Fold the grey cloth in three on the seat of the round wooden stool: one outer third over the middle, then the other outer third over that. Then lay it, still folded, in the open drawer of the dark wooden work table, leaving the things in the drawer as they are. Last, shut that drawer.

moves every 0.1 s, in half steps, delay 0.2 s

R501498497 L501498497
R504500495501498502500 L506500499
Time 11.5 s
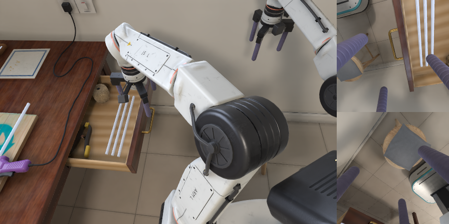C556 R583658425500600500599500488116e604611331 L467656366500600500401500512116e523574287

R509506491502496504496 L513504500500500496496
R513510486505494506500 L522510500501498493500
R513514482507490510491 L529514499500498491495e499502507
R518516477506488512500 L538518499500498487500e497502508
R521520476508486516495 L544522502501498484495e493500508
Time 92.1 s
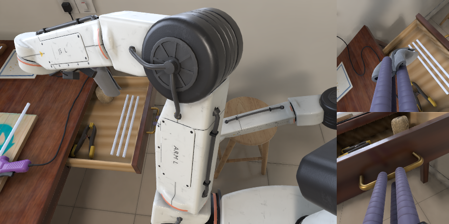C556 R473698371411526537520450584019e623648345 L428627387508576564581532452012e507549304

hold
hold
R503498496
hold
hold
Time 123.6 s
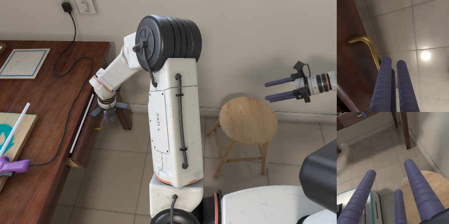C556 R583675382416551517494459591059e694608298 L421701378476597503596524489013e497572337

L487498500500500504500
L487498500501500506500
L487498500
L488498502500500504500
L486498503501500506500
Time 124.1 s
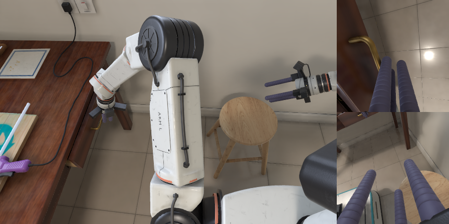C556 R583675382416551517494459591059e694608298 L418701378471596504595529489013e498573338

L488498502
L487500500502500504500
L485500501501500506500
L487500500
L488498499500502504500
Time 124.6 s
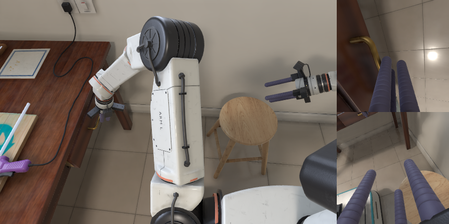C556 R583675382416551517494459591059e694608298 L414702379467594504594533490014e498575340

L487498497500502504500
L487498497502500504500
L488498499502500504500
L488498499
L490498498499500503500
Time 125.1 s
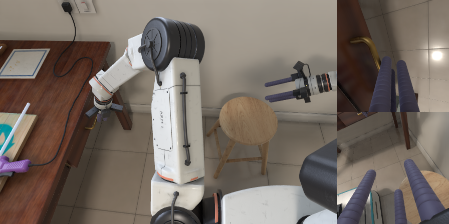C556 R583675382416551517494459591059e694608298 L412702379464593505593536489013e498576341

L490496498
L490496498
L488496499
L488498499
L490498498
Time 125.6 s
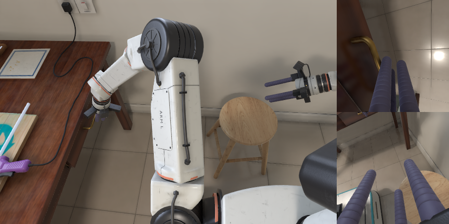C556 R583675382416551517494459591059e694608298 L409702380463593505592538489013e497577341

L490498498
L489498497
L489498497
L489498497
L490498498
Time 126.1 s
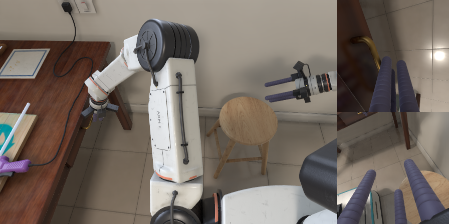C556 R583675382416551517494459591059e694608298 L407702380463593505592538489013e495577342

L488498499
L488498499
L488498499
L491498500
L495498498
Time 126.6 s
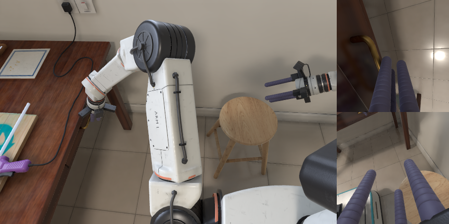C556 R583675382416551517494459591059e694608298 L404702380463593505592538489013e493578342

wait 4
L497498499
L495498498
hold
L493498499
hold
L499498498
R499498498
hold
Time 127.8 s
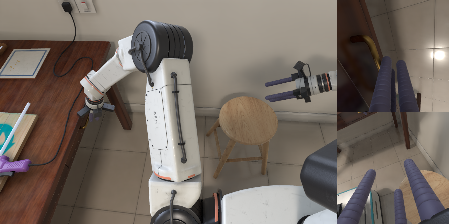C556 R583675382416551517494459591059e694608298 L403702380463593504592538489013e493578342

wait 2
R499498498
R499498498500500500506
L508498498
R501498497500500500511 L519496497
L533494494
R502498499500500500506 L544494493502500499506
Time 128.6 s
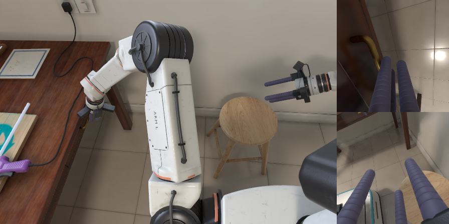C556 R583675382416551517494459591070e694608298 L405702380463593505592538489014e494577342

L550494492500500496500
R499498498500500500506 L553492493499500494521
L551488494498500492500
R499498498500500500505 L547484496497500490523
L547480496499500489500
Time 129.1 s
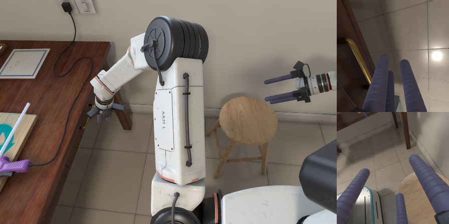C556 R583675382416551517494459591082e694608299 L417700379465594505593535489037e502573338

R499498498502500499506 L547478496499500489521
L546476497499500489500
R501498497500500500506 L545476499500500491515
L545476499500500491500
R500498500500500500505 L545476499497500490513
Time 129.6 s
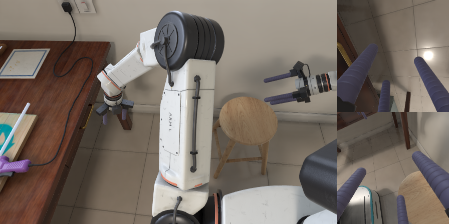C556 R583675382416551517494459591098e694608298 L430694378474596504596526489080e508568332

L542472499497500490500
R499498498500500500506 L540470499499500489511
L540468499499500489500
R499498498500500500506 L538472499498500492504
L529478499499500494500
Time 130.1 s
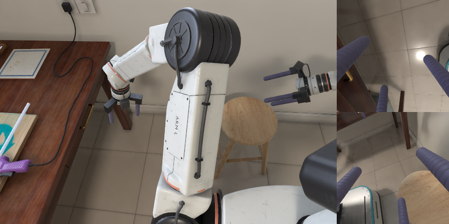C556 R583675382416551517494459591110e694608299 L442687378482598503598518489112e513563326

L518486500500500496500
hold
L502498499
L499498498499500498500
L499498498
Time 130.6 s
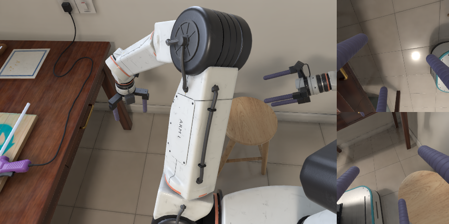C556 R583675382416551517494459591116e694608299 L448683378486599502598514488116e514561323

hold
hold
hold
hold
hold
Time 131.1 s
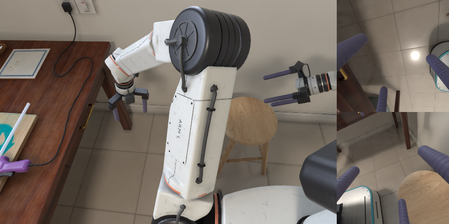C556 R583675382416551517494459591116e694608299 L448683378486599502598514488116e514561323

hold
hold
hold
hold
hold
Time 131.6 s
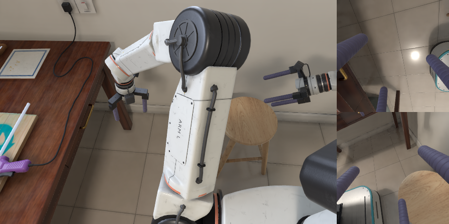C556 R583675382416551517494459591116e694608299 L448683378486599502598514488116e514561323

done
